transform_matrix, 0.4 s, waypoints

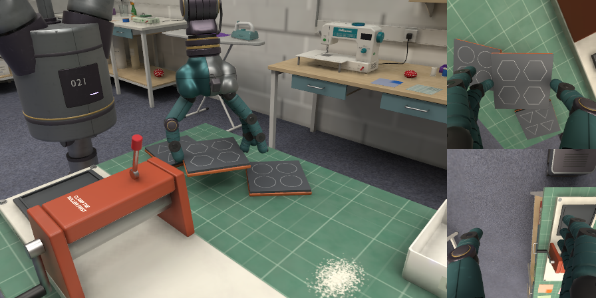R 626 -630 270, 0 0 -100, 0 100 0, 202, tips 0 -119 232, 37 116 235, 0 116 235, -37 116 235. L 836 27 75, 15 -8 -99, -51 -86 -1, 149, tips 0 90 231, 37 -125 232, 0 -86 234, -37 -124 232. Camera 1454 -533 486, -64 62 -45, 70 71 -3
right matrix: -1.000 -0.001 -0.002 0.626 -0.001 1.000 0.001 -0.630 0.002 0.001 -1.000 0.270; gripper: 0.202; thumb: 0.000 -0.119 0.232; index: 0.037 0.116 0.235; middle: 0.000 0.116 0.235; ring: -0.037 0.116 0.235
left matrix: 0.845 -0.513 0.149 0.836 -0.508 -0.858 -0.076 0.027 0.167 -0.012 -0.986 0.075; gripper: 0.149; thumb: 0.000 0.090 0.231; index: 0.037 -0.125 0.232; middle: 0.000 -0.086 0.234; ring: -0.037 -0.124 0.232

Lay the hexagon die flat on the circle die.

right matrix: -1.000 -0.001 -0.002 0.625 -0.001 1.000 0.000 -0.630 0.002 0.000 -1.000 0.269
left matrix: 0.729 -0.670 0.138 0.932 -0.662 -0.742 -0.104 0.137 0.172 -0.016 -0.985 0.058; gripper: 0.134; thumb: 0.000 0.058 0.232; middle: 0.000 -0.038 0.231
